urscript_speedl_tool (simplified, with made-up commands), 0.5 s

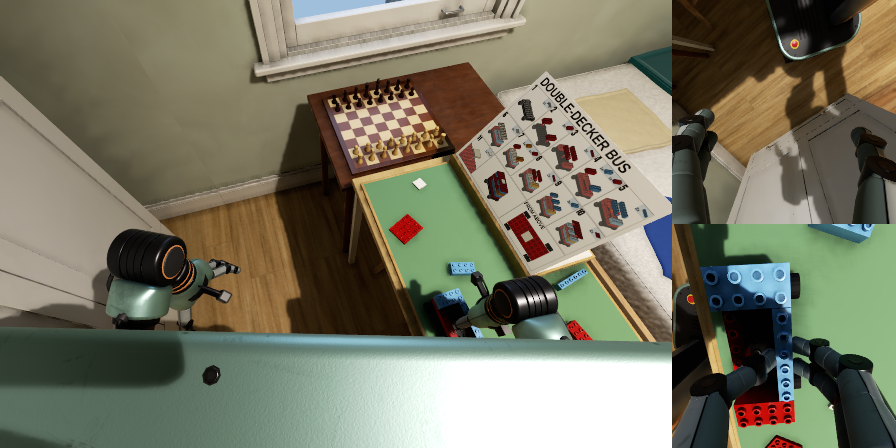R 317 734 128, 4 100 3, 95 -5 30, 9, tips 0 -13 144, 12 13 146, -12 13 146. L -252 621 150, 0 100 0, -38 0 -92, 126, tips 0 75 145, 12 -74 147, -12 -74 147. Base. Camera 817, 0 89 46, 100 0 0

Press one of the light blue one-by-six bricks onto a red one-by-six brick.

right: speedl(in_tool([0.000, 0.000, -0.010, 0.00, 0.00, 0.00]), a=5)
right: rq_move(255)
right: set_thumb([0.000, 0.000, 0.000])
right: set_index([0.000, 0.000, 0.000])
right: set_middle([0.000, 0.000, 0.000])
left: speedl(in_tool([0.001, -0.001, 0.000, 0.00, 0.00, 0.00]), a=5)
left: rq_move(0)
left: set_thumb([0.000, 0.000, 0.000])
left: set_index([0.000, 0.000, 0.000])
left: set_middle([0.000, 0.000, 0.000])
set_base([0.000, 0.000, 0.000])
